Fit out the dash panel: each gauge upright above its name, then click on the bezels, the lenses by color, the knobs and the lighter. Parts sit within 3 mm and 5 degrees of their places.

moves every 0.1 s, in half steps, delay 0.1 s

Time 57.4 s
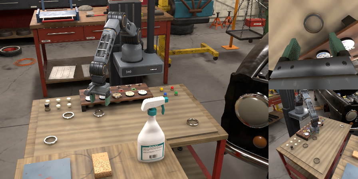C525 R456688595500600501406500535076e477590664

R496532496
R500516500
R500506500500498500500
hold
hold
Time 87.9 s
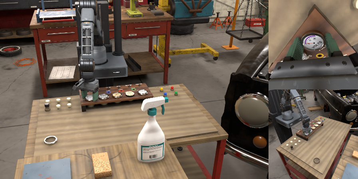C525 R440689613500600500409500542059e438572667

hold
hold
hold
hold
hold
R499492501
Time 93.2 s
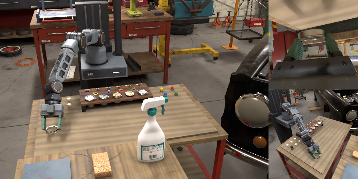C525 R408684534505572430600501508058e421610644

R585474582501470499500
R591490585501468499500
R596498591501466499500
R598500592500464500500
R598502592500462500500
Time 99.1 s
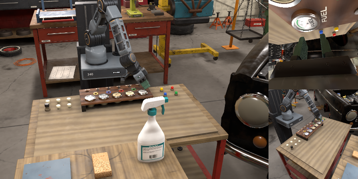C525 R522679634551586510479501598035e464571675

R580504535485410528500
R578504534481410526500
R577506532477410522500
R577506529473410518500
R581510525470410512500
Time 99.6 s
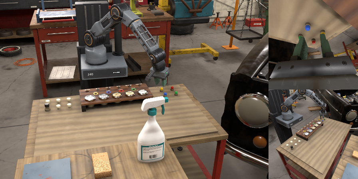C525 R544681644512597522412500548035e483581677

R586514518470412509500
R583524510473424503500
R574532502479440498500
R548534501487466498500
R523528501496488498500
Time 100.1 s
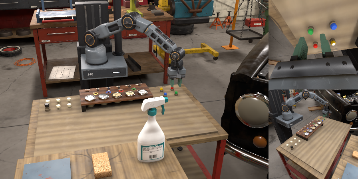C525 R565687648499600501402500480035e498596683

R506516500
hold
hold
hold
R499504501
R496510504
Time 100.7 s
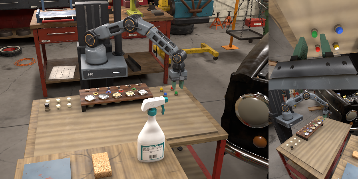C525 R566690648500600500402500478035e500599683

R494518505
R496524504
R497528503
R499528501500500500472
R500522500
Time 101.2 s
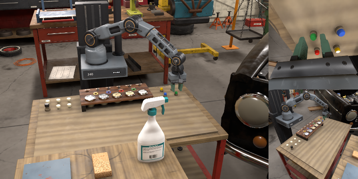C525 R565695649500600500402500478035e501601683

R500514500
hold
hold
R500500500
hold
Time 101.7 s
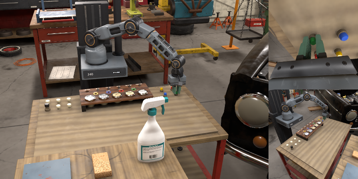C525 R565699649500600500402500478016e502603683

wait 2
R500490500
R500480500
R500470500
R496464501
R477452499
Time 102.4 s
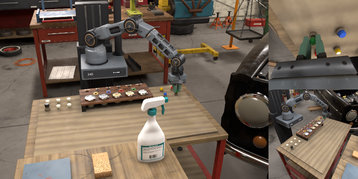C525 R565695649500600500402500478015e501601683

R453446497
R422454493
R396468491
R380482492
R377492492
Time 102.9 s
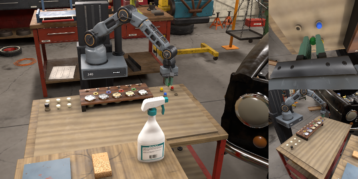C525 R550683648501600500402501478015e490584684

R377498492
R379500491
R386502492
R397504493
R417506493
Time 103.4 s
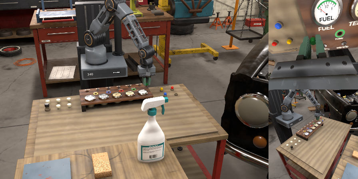C525 R517682645501600500402501478015e473570685

R435508495
R458508496
R476508498
R489504500
hold
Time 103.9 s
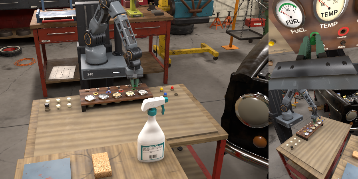C525 R502684644500600500402500478015e467567684

R500500500
hold
hold
R499504501
R500508503
R500510503
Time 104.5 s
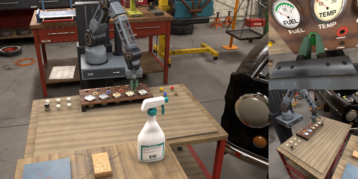C525 R501685644500600500402500478015e467567684

R500510500
R500510500
R500512500
R500512500
R499510499
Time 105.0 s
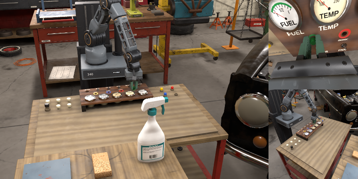C525 R501688644500600500402500478015e468568682

R500510500
R501510499
hold
R500508497
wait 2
R501506499500500500515
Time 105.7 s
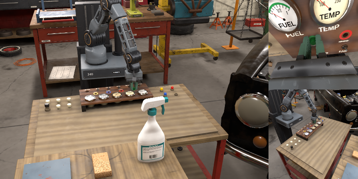C525 R501689644500600500402500478015e469569681

R500502500500500500509
hold
hold
hold
hold
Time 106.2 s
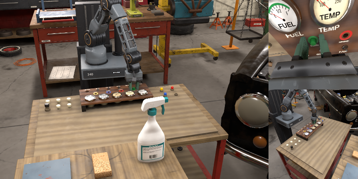C525 R501689644500600500402500479025e469569681

hold
R500498500
R500492500
R500486500
R500478500
R506474500500500500511
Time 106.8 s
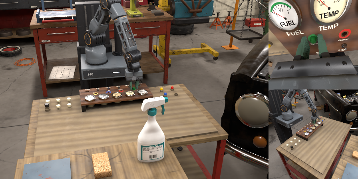C525 R501687644500600500402500479024e468568682

R535478500
R574482497
R606490496
R623496497
R629502497
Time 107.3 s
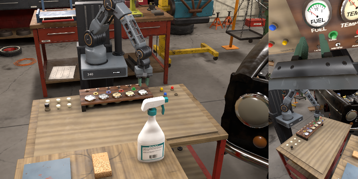C525 R519682644500600500402500478035e473570684

R626506497
R610520498
R591532497
R555534497
R524530499
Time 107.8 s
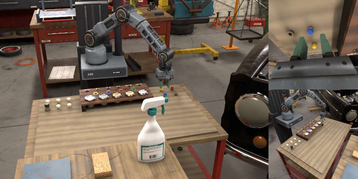C525 R548687644499600500402499478035e490585682

R506516500
R501506499
hold
hold
R497510503
R494522505
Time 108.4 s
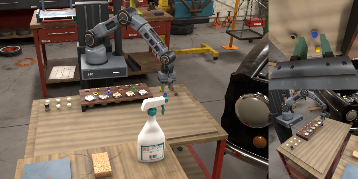C525 R550690644500600500402500478035e492589681

R494530505
R497530503500500500471
R499526501
R500520500
hold
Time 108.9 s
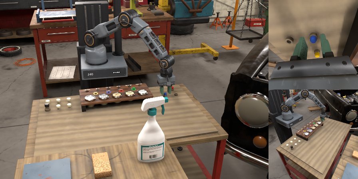C525 R548697645500600500402500478035e494592680

R500502500
hold
R500500500
hold
hold
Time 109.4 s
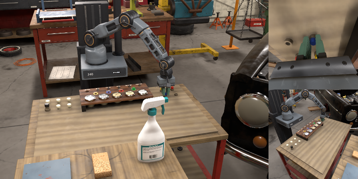C525 R549699645500600500402500478015e494593680

R500490500
R500480500
R500470500
R497464500
R486448500
R470434498
